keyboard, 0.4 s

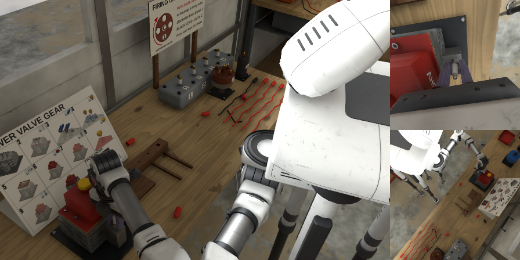R -180 849 595, 0 100 0, 88 0 -48, 23. Base. Camera 957, 3 64 76, 100 -5 0

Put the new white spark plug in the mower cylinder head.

> a1 f1 e50 x6
